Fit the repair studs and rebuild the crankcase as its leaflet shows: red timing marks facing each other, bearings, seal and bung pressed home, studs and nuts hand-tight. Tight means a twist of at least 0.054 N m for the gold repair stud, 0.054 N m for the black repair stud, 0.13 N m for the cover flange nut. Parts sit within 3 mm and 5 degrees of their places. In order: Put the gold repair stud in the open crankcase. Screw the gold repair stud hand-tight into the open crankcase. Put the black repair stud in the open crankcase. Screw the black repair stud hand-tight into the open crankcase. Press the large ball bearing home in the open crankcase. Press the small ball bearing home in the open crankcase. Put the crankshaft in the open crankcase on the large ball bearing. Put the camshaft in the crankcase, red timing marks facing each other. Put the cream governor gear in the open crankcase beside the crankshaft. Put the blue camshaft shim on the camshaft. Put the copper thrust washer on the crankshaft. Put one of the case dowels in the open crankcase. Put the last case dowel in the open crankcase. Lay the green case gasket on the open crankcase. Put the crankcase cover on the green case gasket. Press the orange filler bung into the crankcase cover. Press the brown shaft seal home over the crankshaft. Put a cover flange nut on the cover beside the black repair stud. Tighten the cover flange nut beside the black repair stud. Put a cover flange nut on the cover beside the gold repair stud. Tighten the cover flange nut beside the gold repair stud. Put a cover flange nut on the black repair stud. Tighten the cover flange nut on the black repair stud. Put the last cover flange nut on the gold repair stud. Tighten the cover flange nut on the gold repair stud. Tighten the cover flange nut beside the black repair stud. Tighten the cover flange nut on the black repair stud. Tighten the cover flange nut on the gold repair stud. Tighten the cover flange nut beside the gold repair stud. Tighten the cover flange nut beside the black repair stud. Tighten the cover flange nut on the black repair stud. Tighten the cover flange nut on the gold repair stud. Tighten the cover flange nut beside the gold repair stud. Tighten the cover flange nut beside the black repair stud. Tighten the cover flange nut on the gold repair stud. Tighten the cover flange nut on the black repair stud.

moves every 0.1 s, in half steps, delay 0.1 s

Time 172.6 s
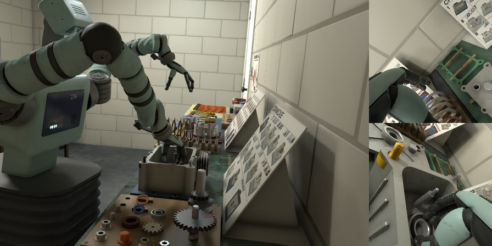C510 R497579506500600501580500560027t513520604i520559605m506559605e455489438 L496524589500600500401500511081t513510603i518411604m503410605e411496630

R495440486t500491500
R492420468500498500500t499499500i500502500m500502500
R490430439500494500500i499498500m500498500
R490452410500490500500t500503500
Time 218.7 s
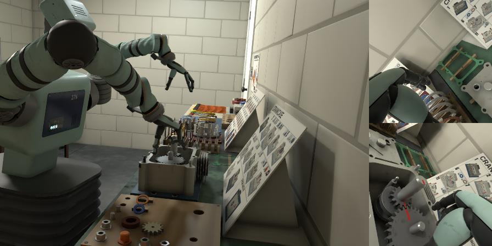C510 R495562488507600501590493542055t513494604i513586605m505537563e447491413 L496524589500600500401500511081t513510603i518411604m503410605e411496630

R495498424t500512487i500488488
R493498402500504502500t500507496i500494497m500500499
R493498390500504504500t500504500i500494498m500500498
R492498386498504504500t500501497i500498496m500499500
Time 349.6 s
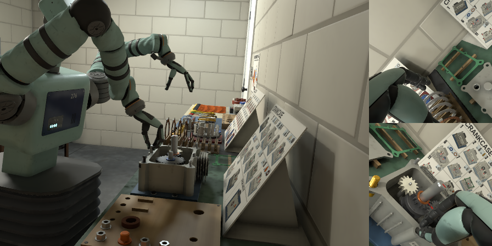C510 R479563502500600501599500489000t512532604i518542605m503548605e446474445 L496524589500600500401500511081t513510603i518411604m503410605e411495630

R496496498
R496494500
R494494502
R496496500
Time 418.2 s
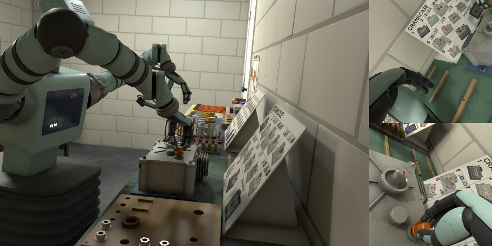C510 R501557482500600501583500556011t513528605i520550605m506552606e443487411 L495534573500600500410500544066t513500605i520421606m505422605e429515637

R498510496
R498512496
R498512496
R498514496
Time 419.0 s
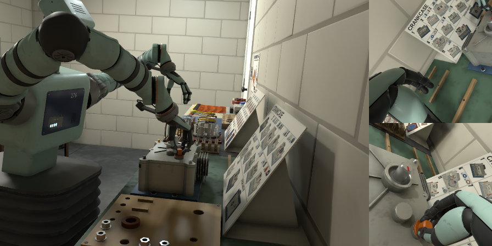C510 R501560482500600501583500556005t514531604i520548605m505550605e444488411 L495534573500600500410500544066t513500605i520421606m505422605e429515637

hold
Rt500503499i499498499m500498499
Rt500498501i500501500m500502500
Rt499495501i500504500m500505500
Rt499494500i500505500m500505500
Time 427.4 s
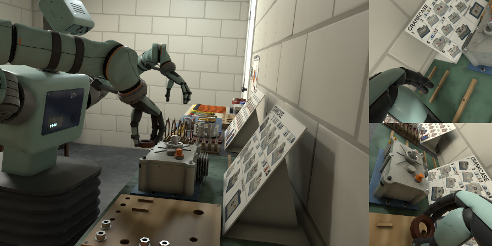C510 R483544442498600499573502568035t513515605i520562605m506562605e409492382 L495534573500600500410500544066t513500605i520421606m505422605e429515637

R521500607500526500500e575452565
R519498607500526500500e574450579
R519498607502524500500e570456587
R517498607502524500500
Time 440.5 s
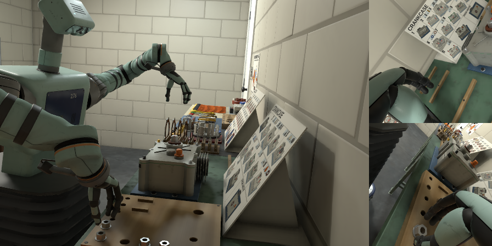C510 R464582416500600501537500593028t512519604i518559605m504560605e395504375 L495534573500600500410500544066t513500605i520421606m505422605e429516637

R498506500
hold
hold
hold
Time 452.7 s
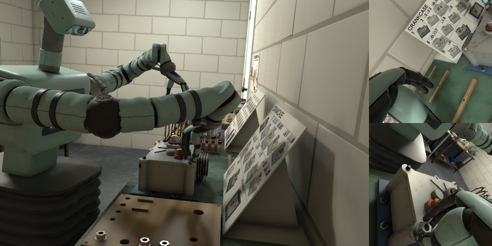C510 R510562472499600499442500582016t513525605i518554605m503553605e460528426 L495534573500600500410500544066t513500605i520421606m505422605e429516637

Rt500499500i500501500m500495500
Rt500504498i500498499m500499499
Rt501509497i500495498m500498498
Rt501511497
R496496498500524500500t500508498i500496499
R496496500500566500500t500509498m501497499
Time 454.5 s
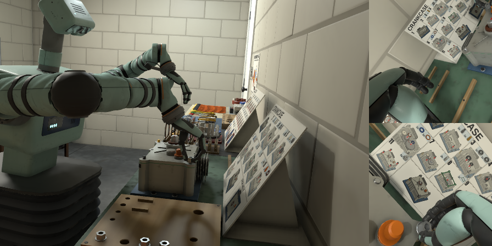C510 R510562473499600502599501484011t510528604i518552605m503552605e451515407 L495534573500600500410500544066t513500605i520421606m505422605e429516637

R500496502496606500500
R502496502496606500500
R502496502498582498500
R500494500498540498500
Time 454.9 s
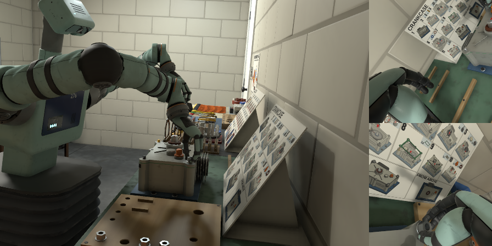C510 R510562473500600501559501419011t511528604i517552605m503552605e457501428 L495534573500600500410500544066t513500605i520421606m505422605e429516637

hold
hold
hold
R498498498500500500500
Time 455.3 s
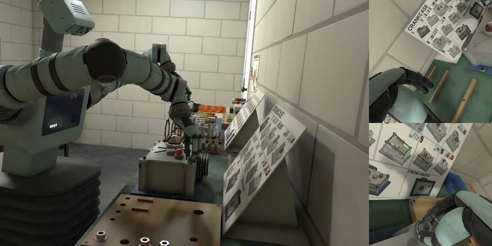C510 R510562473500600501550501414011t512528604i517552605m503552605e458498433 L495534573500600500410500544066t513500605i520421606m505422605e429515637

hold
hold
hold
R498498498
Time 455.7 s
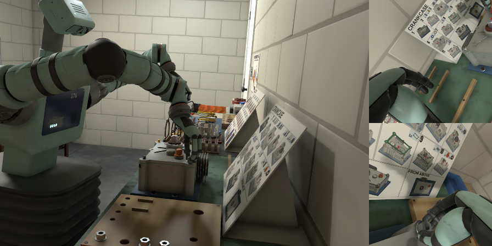C510 R510562473500600501550501414011t512528604i517552605m503551605e458498432 L495534573500600500410500544066t513500605i520421606m505422605e429516637

hold
hold
hold
R500496500500498500500t503508498i500495499m500497499
R502496502500496500500t501502500i500499500m500499500
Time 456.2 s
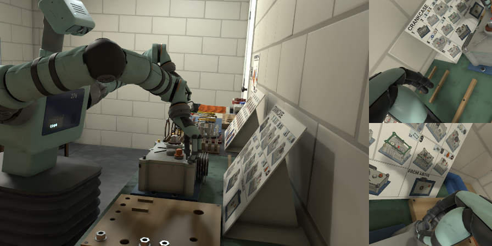C510 R510562473500600501550501414011t513528604i517552605m503551605e458498432 L495534573500600500410500544066t513500605i520421606m505422605e429516637

R500496500500496500500t500499500i500501500m500501500
R500496500500488498500t500499500i500501500m500502500
R500496500500456500500t500498500i500502500m500503500
R496496500500422500500t500498500i500503500m500503500
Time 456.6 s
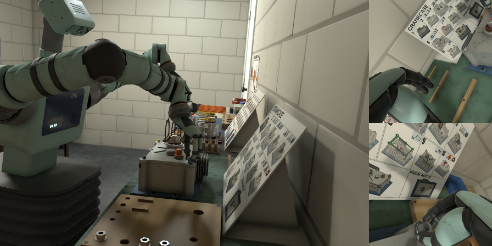C510 R510562473500600500555500417015t512526604i518554605m503552605e458499431 L495534573500600500410500544066t513500605i520421606m505422605e429516637

R494498498502402500500t500495500i500505500m500506500
R494498496502396500500t500495500
R496498496502396500500t500495500
R496498498502396500500
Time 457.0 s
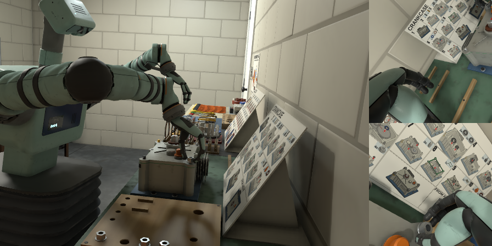C510 R510562473499600500596501471023t512522604i518558605m503558606e454510413 L495534573500600500410500544066t513500605i520421606m505422605e429516637

R498498498502394500500
R498498498502394500500
R498498496502394500500
R500498496502394500500
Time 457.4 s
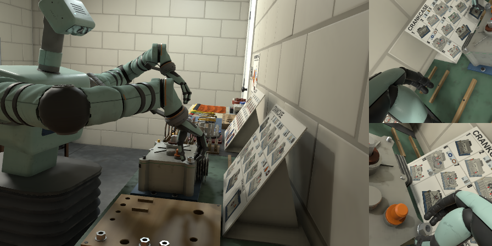C510 R509562473498600499587502549027t512520604i518559605m503560606e447523401 L495534573500600500410500544066t513500605i520421606m505422605e429516637

R500498496502396500500
R498498498502396502500
R496496500502394502500
R496496498502394502500
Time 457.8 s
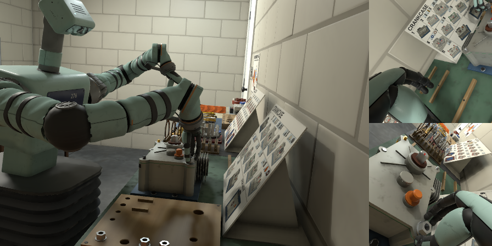C510 R510562472499600499526501597028t512519604i518559605m503560606e450530405 L495534573500600500410500544066t513500605i520421606m505422605e429516637

R498496498500396500500
R498496500500402500500
R496496500500438500500
hold
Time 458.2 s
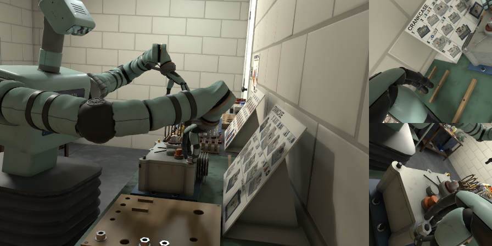C510 R510562472499600500450499586028t512519604i518559605m503560606e459529423 L495534573500600500410500544066t513500605i520421606m505422605e429516637

hold
hold
hold
R498498500
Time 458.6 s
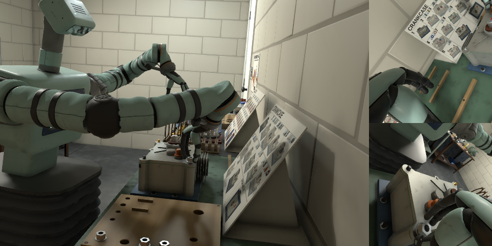C510 R509562472499600500442500581028t512519604i518559605m503560606e460528425 L495534573500600500410500544066t513500605i520421606m505422605e429516637

Rt501505500i500496500m500494499
hold
Ri500496500m500494500
Rt500504500i500496500m500495500
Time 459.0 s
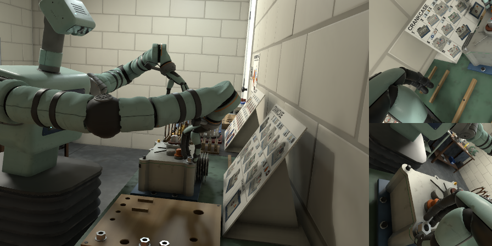C510 R510562472499600500442500582021t513522604i518557605m503556605e460528426 L495534573500600500410500544066t513500605i520421606m505422605e429516637

Rt500503500i500496500m500496500
Rt500503500i500496500m500495500
Rt500501500i500495500m500497500
Rt500503499i500498499m501499499
Rt500507498i500496499m501499499
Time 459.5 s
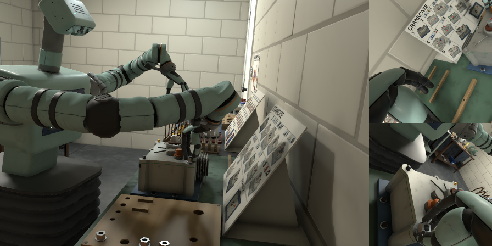C510 R510562472499600500442500582013t513525604i518552606m503550606e460528426 L495534573500600500410500544066t513500605i520421606m505422605e429516637

Rt501511497i500495498m501498499
R496498498500524500500m500497499
R496498498498566500500t501511497i499493498m500495498
R496496498498594500500t501511497i499493498
R496496498500604498500t502511497
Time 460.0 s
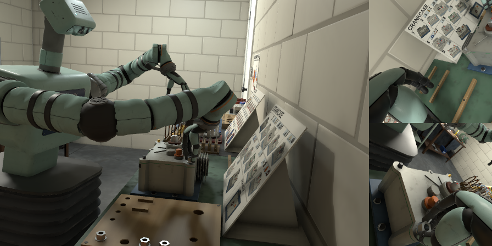C510 R510562472499600498472501596012t512527604i518551605m503551605e456530414 L495534573500600500410500544066t513500605i520421606m505422605e429516637

R496496500502606498500
R496496500502606498500t503511497
R496498500502606498500
R496498502502604498500
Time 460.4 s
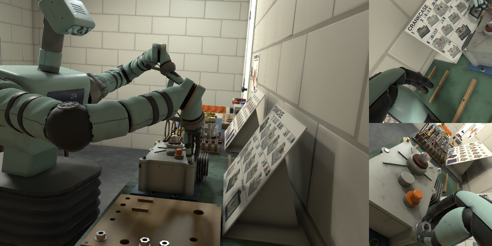C510 R510562472499600499541502591011t512527604i518551605m503551605e449529403 L495534573500600500410500544066t513500605i520421606m505422605e429516637

R496496502502604500500
R496496502502606500500
R496498502500606498500
R498498502500606498500
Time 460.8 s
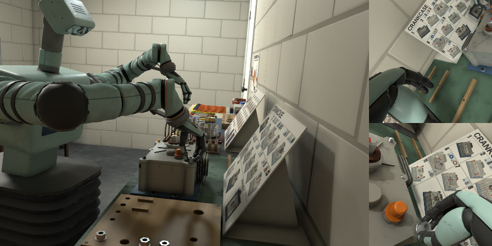C510 R510562473498600500594501533011t512527604i518551605m503551605e448518402 L495534573500600500410500544066t513500605i520421606m505422605e429516637

R498498502500606500500
R498498502498606500500
R498498502498604498500
R498498500498604498500t505511497
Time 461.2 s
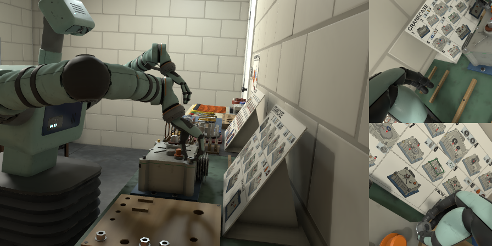C510 R510562473499600501589502455011t511527604i518551605m503551605e455506417 L495534573500600500410500544066t513500605i520421606m505422605e429516637

R498496500498582500500
R498496500498540500500
hold
hold
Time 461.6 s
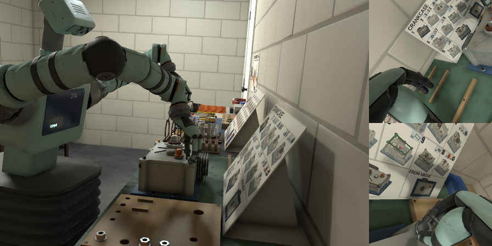C510 R510562473500600501551501414011t512528604i518552605m503551605e458497433 L495534573500600500410500544066t513500605i520421606m505422605e429516637

hold
Rt502505499i500496499m500497499
R498496500500498500500t499500500i500499500m500501500
R498496500500496500500t500499500i500501500
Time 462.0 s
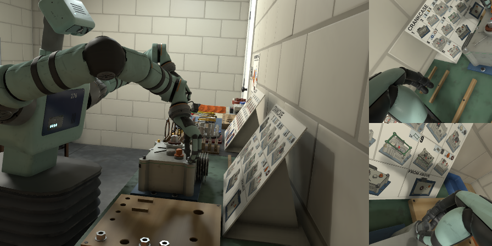C510 R510562473500600500551500414012t513527604i518552605m503551605e458497433 L495534573500600500410500544066t513500605i520421606m505422605e429516637

R498498500500488498500t500498500i500502500m500502500
R498498500500454500500t501498500i500502500m500503500e499530456
R496498500500420500500t500497500i500503500m500503500
R496498498502404500500t500494500i500506499m500508499
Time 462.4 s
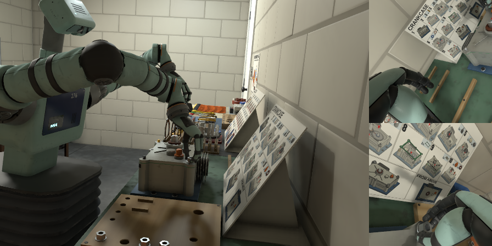C510 R510562473500600500571500430017t512525604i518555606m503554606e457500428 L495534573500600500410501544066t513500605i520421606m505422605e429515637

R496498496502398500500
R496498496502396500500i500503500m500504500
R498498498502394500500
R498498498502394500500
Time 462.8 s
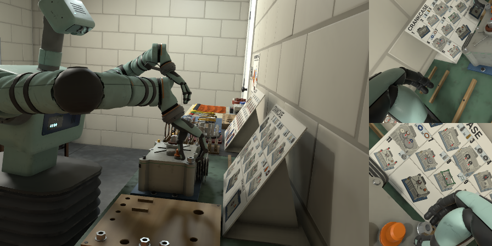C510 R509562473499600500600501500028t512520604i518560605m503561605e452513409 L495534573500600500410500544066t513500605i520421606m505422605e429515637

R496498496502394500500
R498498496502396500500
R500498496502396500500
R498498498502394500500
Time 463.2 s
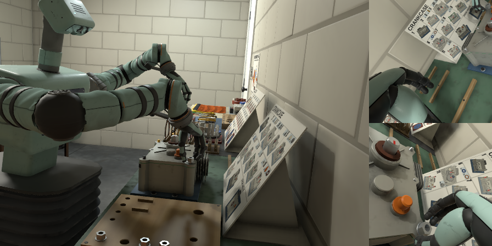C510 R509562473499600499569502572028t512520604i518560605m503560605e447524400 L495534573500600500410501544066t513500605i520421606m505422605e429515637

R498498498502394502500
R498498498502396502500
R496498500502396502500
R496496500500394502500
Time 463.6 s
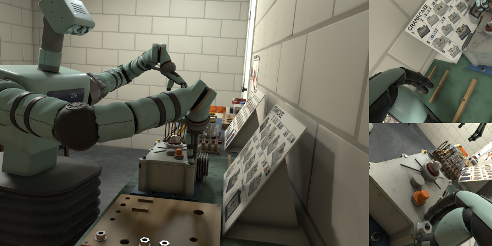C510 R510562472499600499496500600028t512519604i518560605m503560605e452530408 L495534573500600500410500544066t513500605i520421606m505422605e429515637

R498496500500402500500
R498496502500440500500
R496496500498478500500
hold
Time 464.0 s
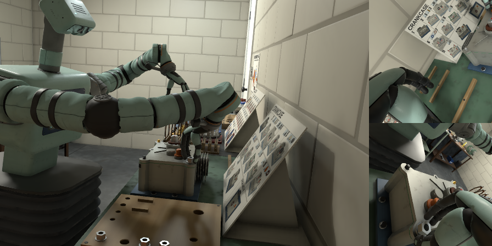C510 R510562473499600500442499582028t512519604i518560605m503560605e460528425 L495534573500600500410500544066t513500605i520421606m505422605e429515637

hold
hold
hold
Rt501505500i500494500m500495500
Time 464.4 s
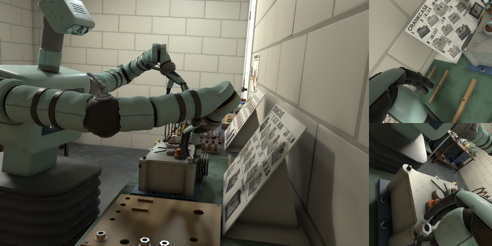C510 R510562472499600500442500581028t512519604i518560605m503560605e460527426 L495534573500600500410500544066t513500605i520421606m505422605e429515637

hold
Ri500494500m500494500
Rt500504500i500494500m500494500
Rt500504500i500494500m500494500
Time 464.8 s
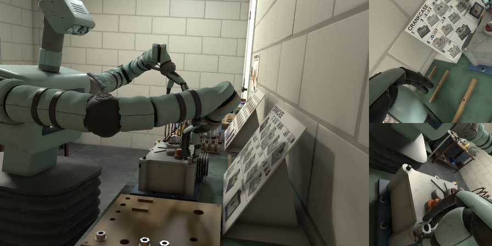C510 R510562472499600499442500581017t513524604i518554606m503555606e460527426 L495534573500600500410500544066t513500605i520421606m505422605e429515637

Rt500504500i500494500m500494500
Rt500499500i500499500m500494500
Rt500502500i500496499m500499500
R498498498t500507498i500493498m501498499
Rt501512497i499491497m501498498
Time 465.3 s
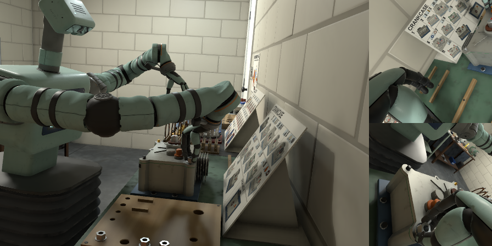C510 R510562472499600499442500581013t513525605i518551606m503549606e460527426 L495534573500600500410500544066t513500605i520421606m505422605e429515637

R498498498500526500500t501510497
R496498498498572500500m500497498
R496498498500604500500t501510497m500496498
R496496498502612498500t502512496i500491497
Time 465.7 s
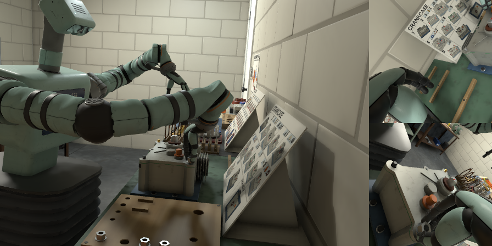C510 R510562473499600498474501597012t512526604i518550606m503550605e458529419 L495534573500600500410500544066t513500605i520421606m505422605e429515637

R496496498500612498500t503513496
R498498500500614498500i499490497m500495498
R496498500502614498500
R496496500502612498500
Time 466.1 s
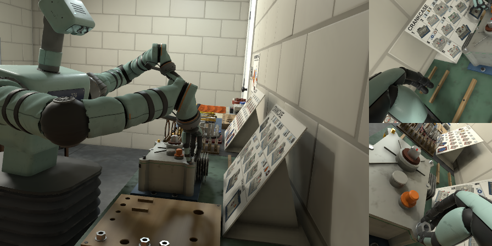C510 R510562473499600498557502582011t511526604i518550606m503550605e448527402 L495534573500600500410500544066t513500605i520421606m505422605e429515637

R496498500502612500500
R496498500502614500500
R496498502500614498500
R496498502498614498500
